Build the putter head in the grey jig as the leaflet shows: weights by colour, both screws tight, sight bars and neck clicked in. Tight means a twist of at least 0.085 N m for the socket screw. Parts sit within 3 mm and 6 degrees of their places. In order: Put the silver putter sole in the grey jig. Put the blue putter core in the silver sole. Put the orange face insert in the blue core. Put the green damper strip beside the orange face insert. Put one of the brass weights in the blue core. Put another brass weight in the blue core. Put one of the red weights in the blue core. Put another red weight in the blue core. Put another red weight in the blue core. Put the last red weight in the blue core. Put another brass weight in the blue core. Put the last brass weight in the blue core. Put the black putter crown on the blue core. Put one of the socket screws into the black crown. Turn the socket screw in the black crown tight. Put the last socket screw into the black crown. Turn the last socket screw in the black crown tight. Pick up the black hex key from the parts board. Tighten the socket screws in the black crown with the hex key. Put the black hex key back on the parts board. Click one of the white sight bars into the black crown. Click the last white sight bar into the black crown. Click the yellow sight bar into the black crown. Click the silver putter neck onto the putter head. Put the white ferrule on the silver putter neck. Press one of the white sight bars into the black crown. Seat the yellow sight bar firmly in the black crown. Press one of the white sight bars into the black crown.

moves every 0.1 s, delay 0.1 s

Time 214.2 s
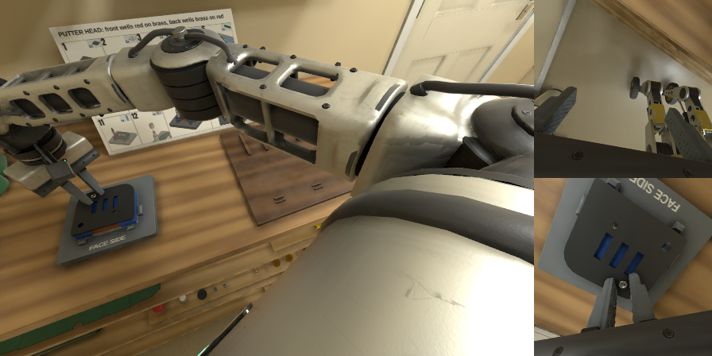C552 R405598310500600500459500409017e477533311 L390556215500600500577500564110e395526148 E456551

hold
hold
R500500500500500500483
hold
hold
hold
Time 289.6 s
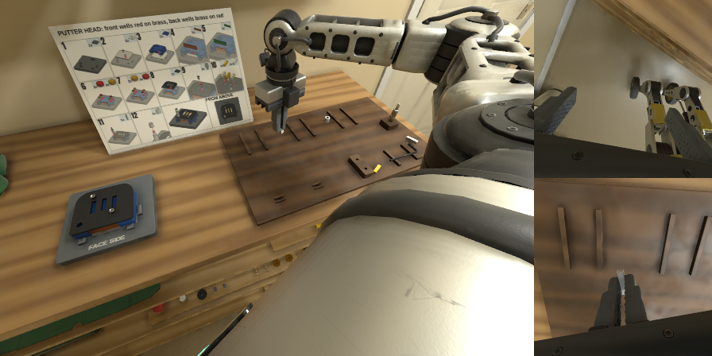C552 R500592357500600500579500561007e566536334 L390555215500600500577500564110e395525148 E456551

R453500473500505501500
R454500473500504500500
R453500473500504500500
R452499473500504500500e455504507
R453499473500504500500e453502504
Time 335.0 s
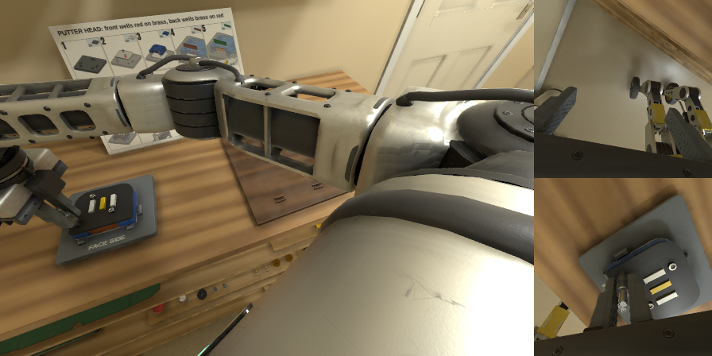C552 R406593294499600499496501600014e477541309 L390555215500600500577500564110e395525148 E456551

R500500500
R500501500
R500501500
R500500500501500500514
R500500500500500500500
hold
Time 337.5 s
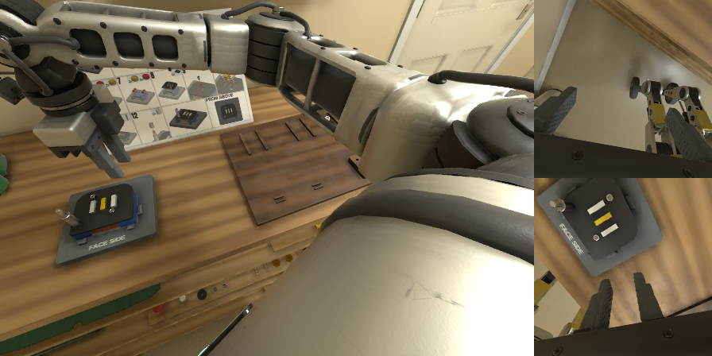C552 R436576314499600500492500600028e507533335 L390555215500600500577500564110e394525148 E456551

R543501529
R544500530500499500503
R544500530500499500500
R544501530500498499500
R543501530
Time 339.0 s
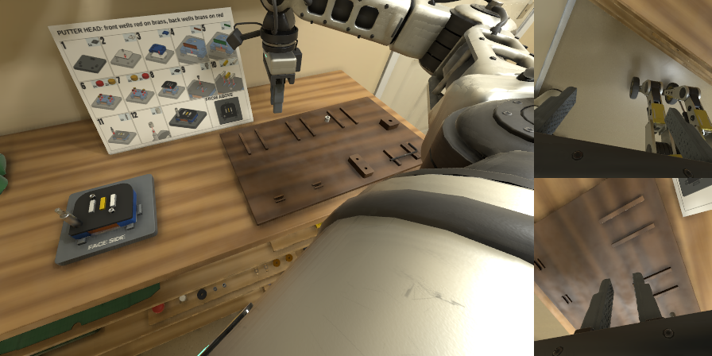C552 R506576361500600499485501599026e571532332 L390555215500600500577500564110e394525148 E456551

R545500530500498499500
R544501530
R543501530500499500500
R543502530
R542506528501498500500
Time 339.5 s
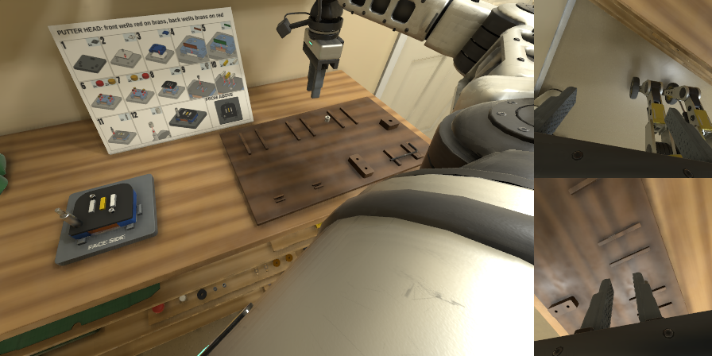C552 R532576379499600499482501598026e580531326 L390555215500600500577500564110e395525148 E456551

R532522522
R521537514500498499500
R510542507
R503538502
R500527500501499500500
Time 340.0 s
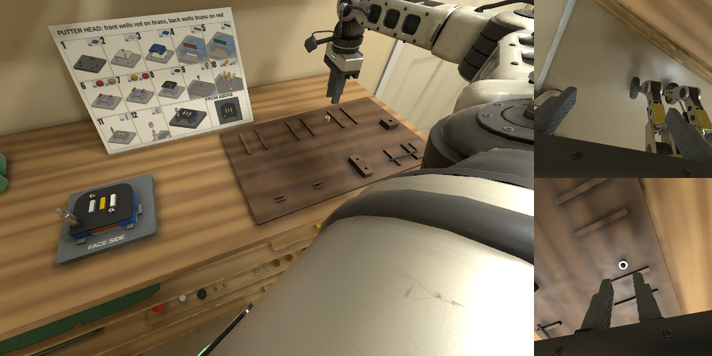C552 R545592388500600499479501598026e581533326 L390555215500600500577500564110e394525148 E456551

R500516499
R500508499
hold
hold
hold
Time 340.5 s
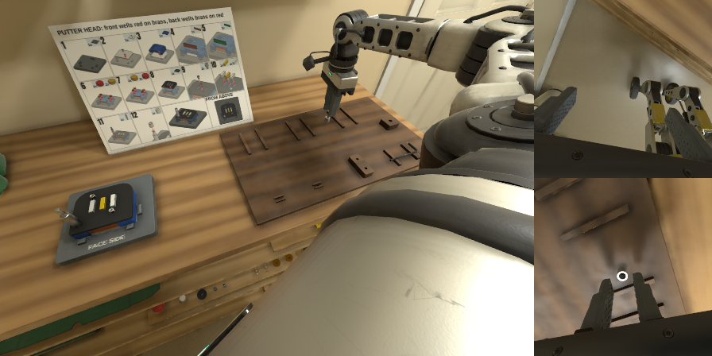C552 R545598388500600500478500598026e581533326 L390555215500600500577500564110e394525148 E456551

R500507500
R500515499
R499517499e498499503
R499514500
R500508500
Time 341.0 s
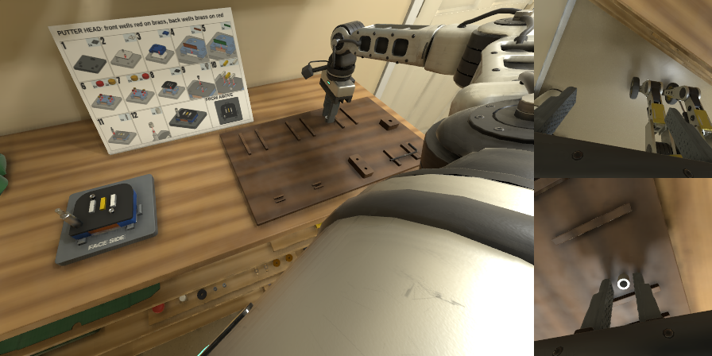C552 R544605388500600500478500598026e580534327 L390555215500600500577500564110e395525148 E456551

hold
R500500500
R500500501500500500474
hold
R500500500
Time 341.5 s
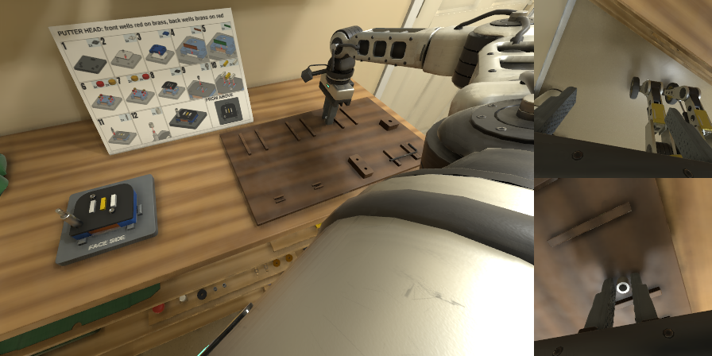C552 R545606388500600500478500598013e580534327 L390556215500600500577500564110e395525148 E456551

hold
R500499500
R500494500
R500491500
R500493500
hold
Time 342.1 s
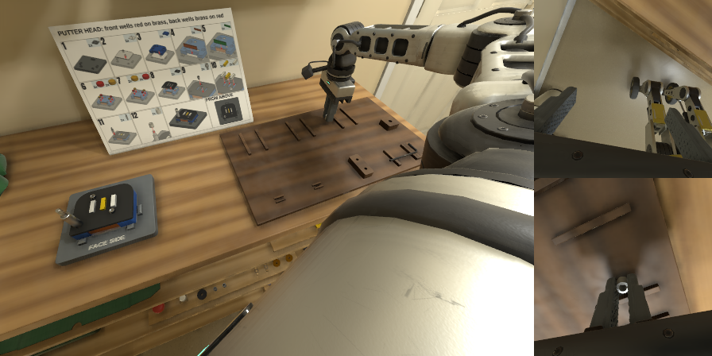C552 R545603388500600500478500598012e580534327 L390555215500600500577500564110e395525148 E456551

hold
hold
R500494499
R498488498
R491480493
R482475487
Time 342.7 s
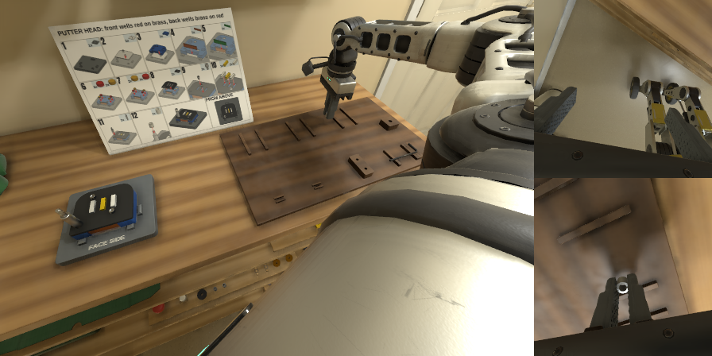C552 R544599387500600500478500598012e581533326 L390555215500600500577500564110e395525148 E456551

R469480480
R459489473
R455493471
R455494470
R455495470
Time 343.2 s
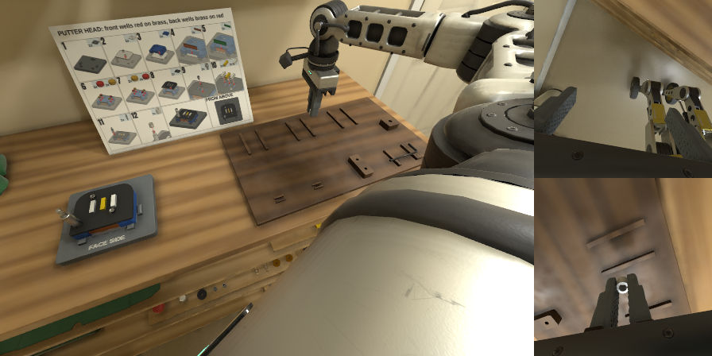C552 R527592376500600500478500598012e580532327 L390555215500600500577500564110e395525148 E456551

R455496469
R455496469
R455495469
R455494469e471502514
R455494469
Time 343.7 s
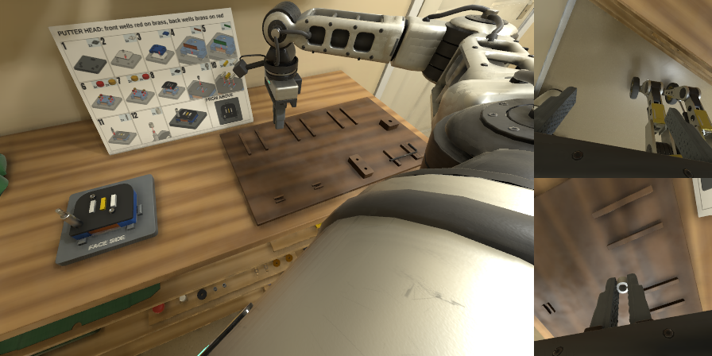C552 R502589359500600500478500598012e570535333 L390555215500600500577500564110e394525148 E456551

R455494470
R455495470
R455495470
R455495470
R455495470
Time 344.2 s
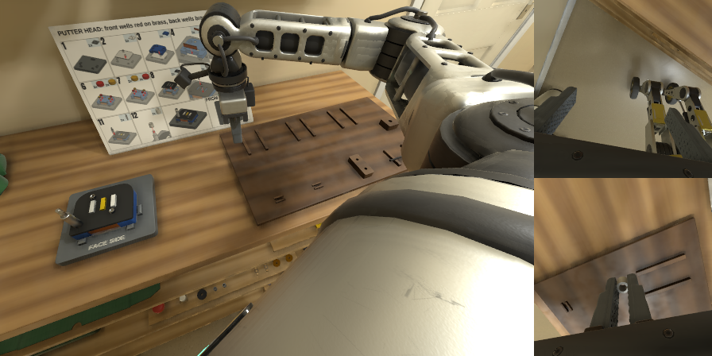C552 R475586340500600500478500598012e545537340 L390555215500600500577500564110e395525148 E456551

R454495470
R454495471e451498498
R455494471e452495495
R455494470
R455495470
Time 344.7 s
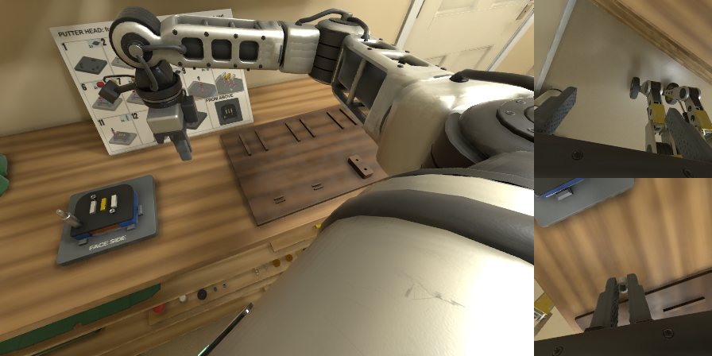C552 R451583324501600500478500598012e518537338 L390556215500600500577500564110e395525148 E456551

R455494470
R455494470
R455495470
R455495469
R456496469
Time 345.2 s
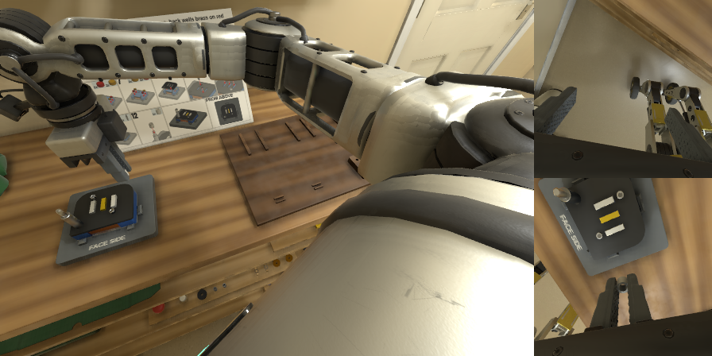C552 R428580309501600500478500598012e497535329 L390556215500600500577500564110e395525148 E456551

R458496471
R464499476
R472504482
R484508491
R495510498
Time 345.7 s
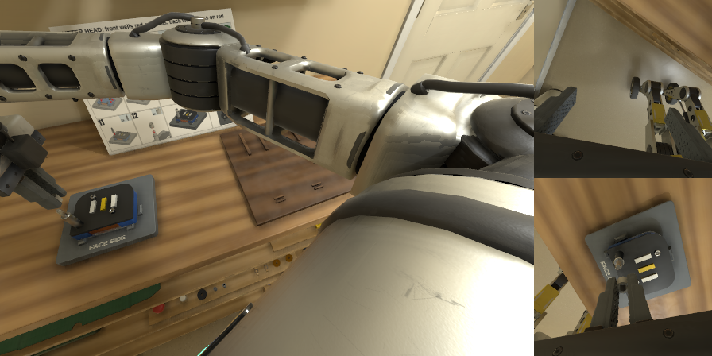C552 R407580294500600500478500598012e476532310 L390556215500600500577500564110e395525148 E456551

R500507501
R501503501
hold
hold
hold
R499502500
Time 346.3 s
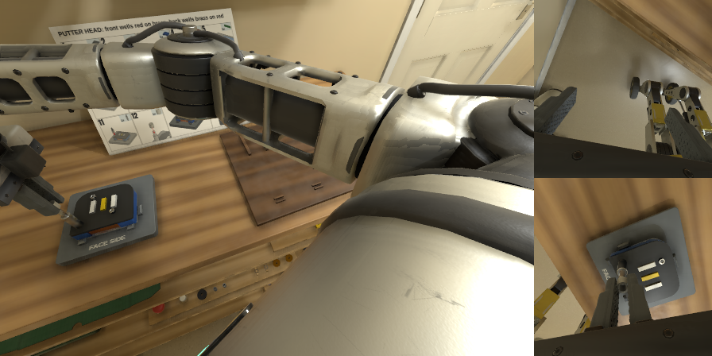C552 R407582294500600500478500598012e477533310 L390556215500600500577500564110e395525148 E456551

R499504500
R499506499
R500505500
hold
R500501501
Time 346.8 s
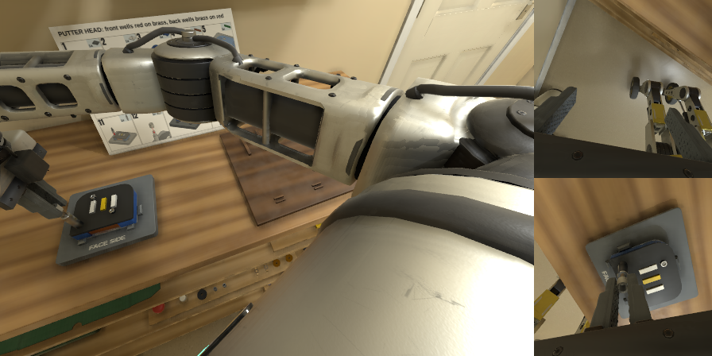C552 R406584294500600500478500598012e476534310 L390556215500600500577500564110e395525148 E456551

hold
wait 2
R500503500
R500507500
R500509500
R500508500
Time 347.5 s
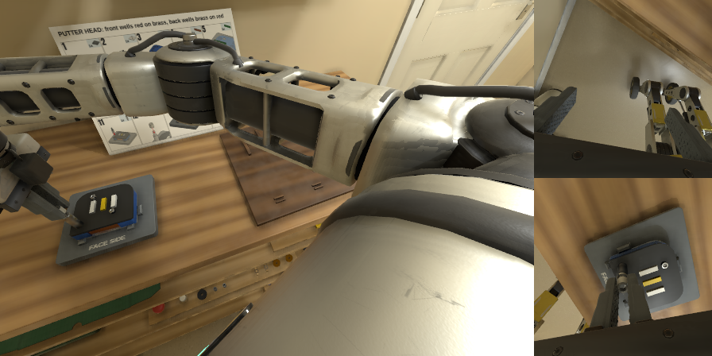C552 R406587294500600500478500598012e477535310 L390556215500600500577500564110e395525148 E456551

hold
R500501500500500500514
R500500500500500500513
hold
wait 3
R500492500500500500504
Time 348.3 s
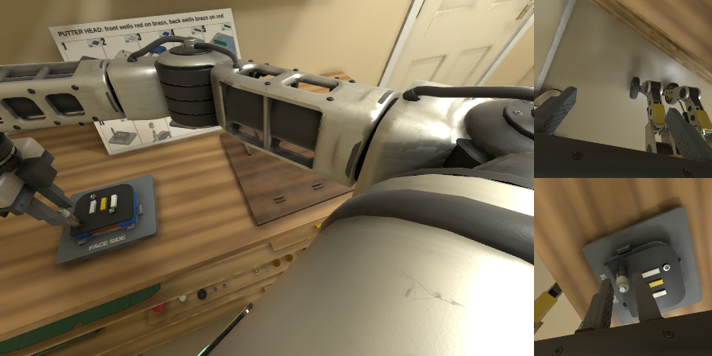C552 R406588294500600500478500598025e477536310 L390556215500600500577500564110e395525148 E456551

R500483500500500500512
R501476499
R504474499500500500509
R513474497
R522475495500500500509
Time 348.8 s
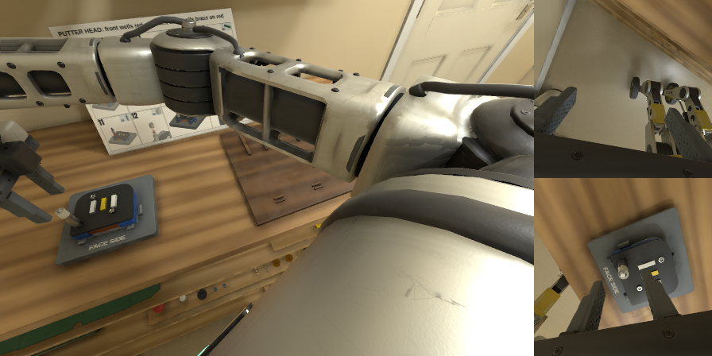C552 R407579294500600500478500598046e477532311 L390556215500600500577500564110e395525148 E456551

R528477494
R530480494500500500505
R525484495e516487515
R519488496e513482511
R510494497e507487505
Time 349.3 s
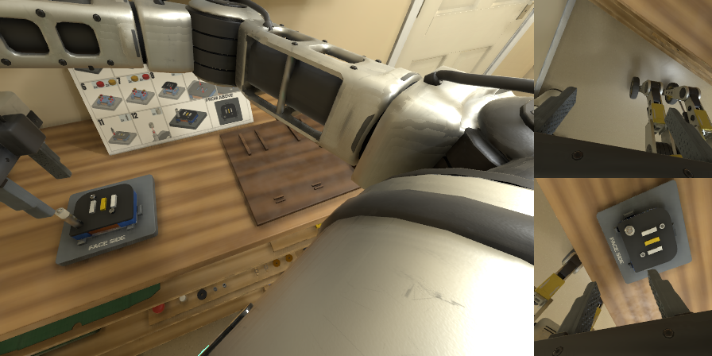C552 R421566291499600500478499598060e487523321 L390555215500600500577500564110e394525148 E456551

hold
R500501500
hold
hold
R500502502500504500497
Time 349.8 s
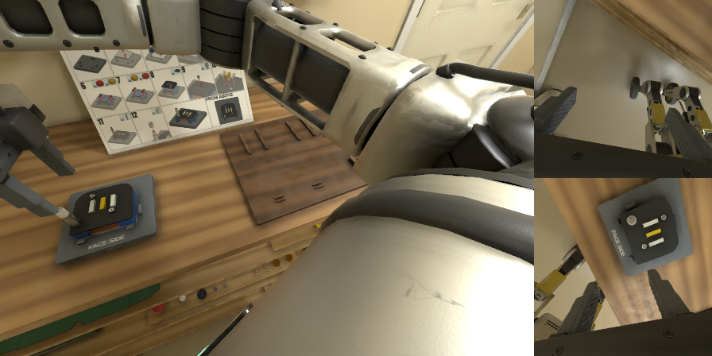C552 R423565290500600500478500598060e487522322 L390555215500600500577500564110e394525148 E456551

R499505505500508500489
R497510508500515500500
R495513511500521500489
R494518515500528500500
R494521518500533500488
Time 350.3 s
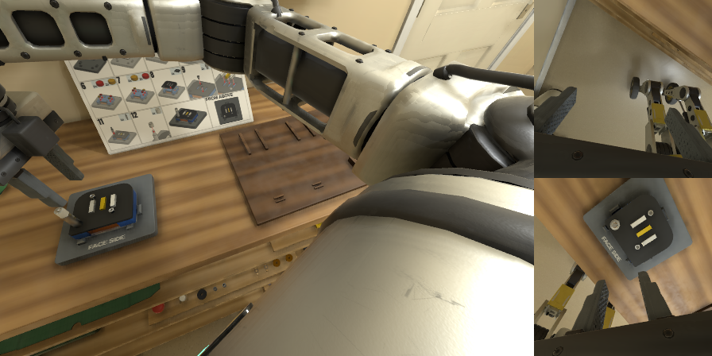C552 R422570294500600500505500600038e488524322 L390555215500600500577500564110e395525148 E456551

R494522518500535500500
R494522518500535500489
R494523518500535500500
R494523516500535500496
R496523512500534500500
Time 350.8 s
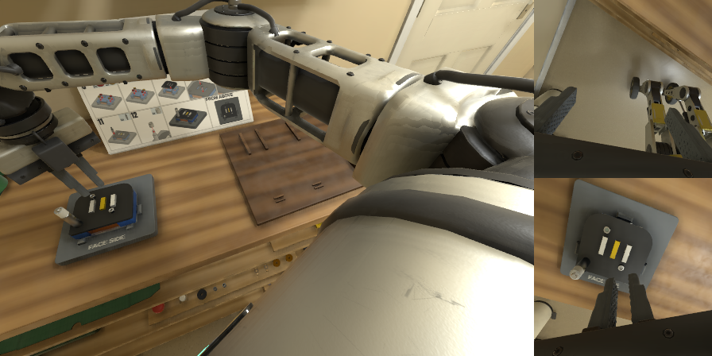C552 R418582304500600500565500576011e488530323 L390555215500600500577500564110e394525148 E456551

R497524509500532501500
R498521506501526501500
R499517502500520500500
R499513500500511500500
R500511500
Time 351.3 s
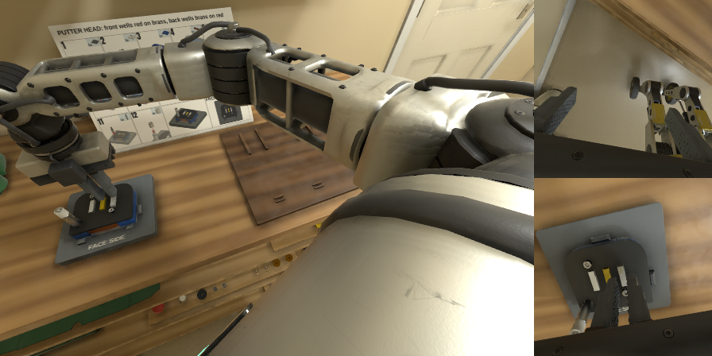C552 R417593308500600500593500536011e488536322 L390555215500600500577500564110e395525148 E456551

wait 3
R500500500
hold
hold
R500502500
R499504500
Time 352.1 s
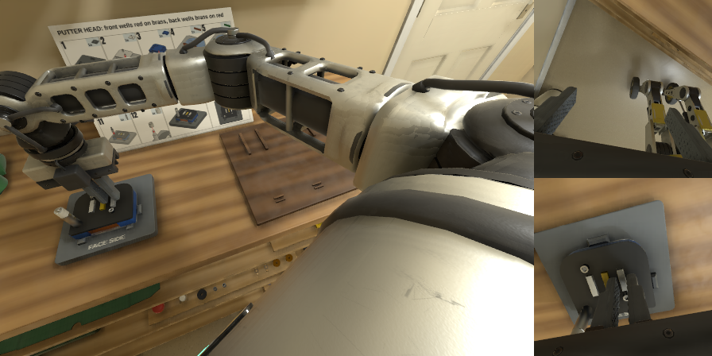C552 R417595308499600500594500535011e488538322 L390555215500600500577500564110e394525148 E456551

R499505500
R500505499
R500503500
R500502500
R500502500500500500489
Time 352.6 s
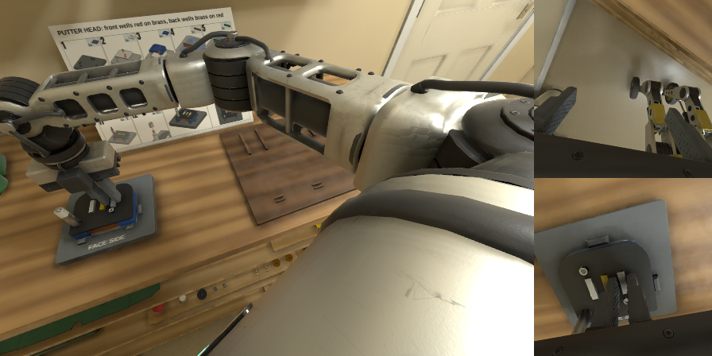C552 R417597307499600500594501535011e488538322 L390555215500600500577500564110e394525148 E456551

hold
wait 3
R500502500
R500503500
R500505500
R500506500
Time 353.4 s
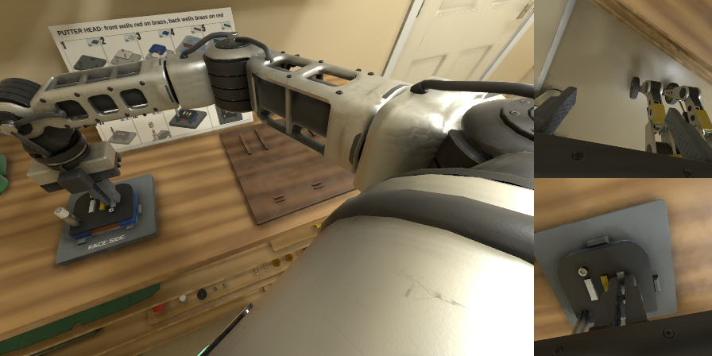C552 R417598308499600500594501535007e488539322 L390555215500600500577500564110e394525148 E456551

hold
hold
R500504500
R500502500
R500500500
R500499500
R500498500
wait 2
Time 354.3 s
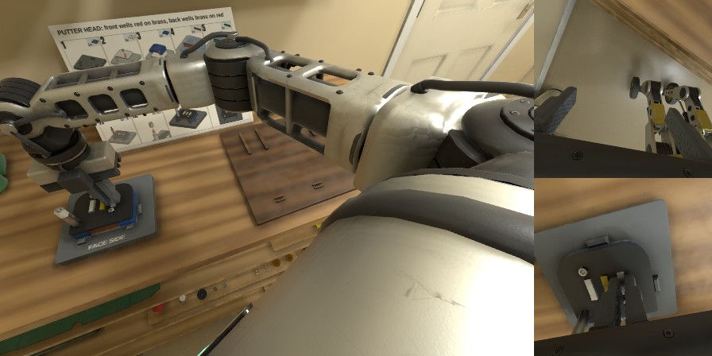C552 R417597307499600500594501535007e488538322 L390555215500600500577500564110e395525148 E456551

R500499500
R500502500500500500515
R500502500500500500504
hold
R500502500500500499500
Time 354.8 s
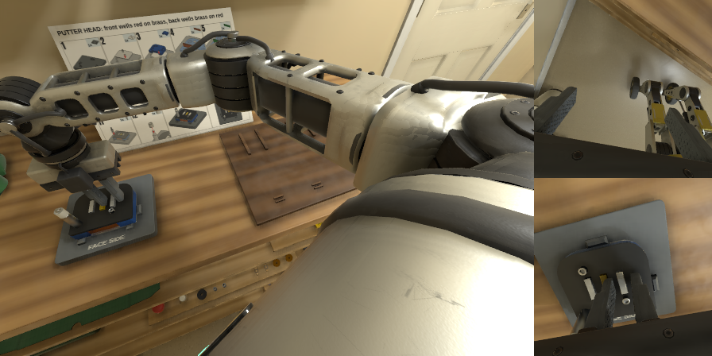C552 R417597307499600500594501535011e488538322 L390555215500600500577500564110e394525148 E456551

R500499500500500500503
R500495500500500500500
R499490500500500500508
R500482500
R501475500500500500510
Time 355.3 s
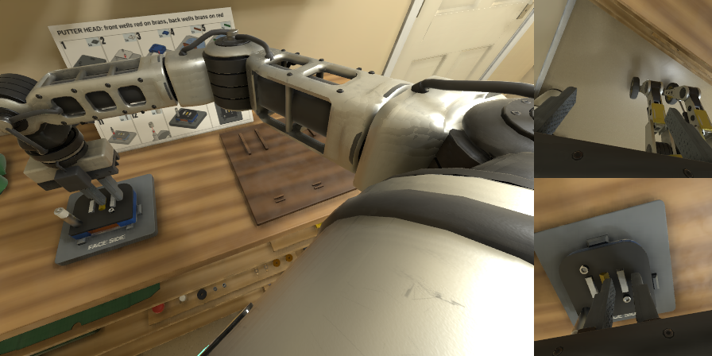C552 R417596307500600500594500535022e488537322 L390555215500600500577500564110e394525148 E456551

R504471499
R508470497500500500512
R516471494
R524472492500500500511
R527473491
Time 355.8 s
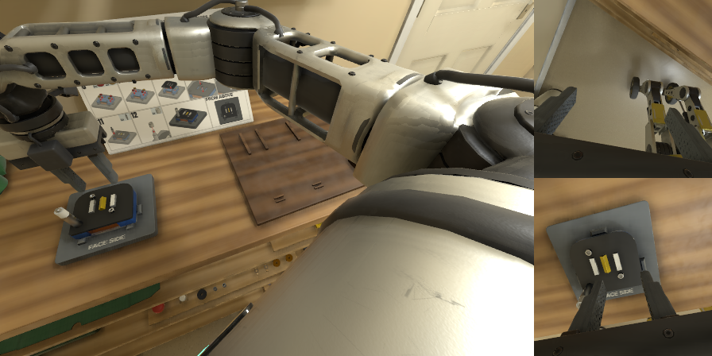C552 R421580306499600500594501535044e491530325 L390555215500600500577500564110e395525148 E456551

R526475491500500499505
R521479493
R515485495
R508493497
hold
